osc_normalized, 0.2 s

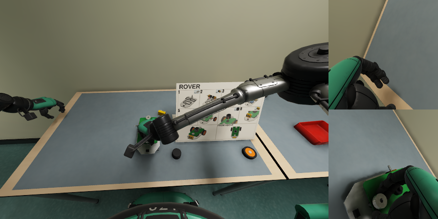R 351 61 897, 0 -2 -100, 79 61 -1, 27, tips 15 26 124, 24 68 126, 7 67 124, -10 43 59, -22 41 52. L 541 593 870, 13 26 -96, -90 44 0, 37, tips 15 -21 124, 23 -72 125, 7 -72 125, -10 -40 66, -22 -39 59. Base. Head -2 42. Camera 118 -3 1341, 68 -2 -73, -3 -100 0

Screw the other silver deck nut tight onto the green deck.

[0.002, -0.006, -0.005, -0.001, 0.003, 0.545, 0.43, 0.000, 0.000, 0.000, 0.000, 0.000, 0.000, 0.000, 0.005, 0.006, 0.001, -0.004, 0.011, 0.005, -0.011, 0.017, 0.000, 0.000, 0.000, 0.000, 0.000, 0.000, 0.23, 0.000, 0.000, 0.000, 0.000, 0.000, 0.000, 0.000, 0.000, 0.000, 0.000, 0.000, 0.000, 0.000, 0.000, 0.000, 0.000, 0.000, 0.000, 0.000, 0.000]
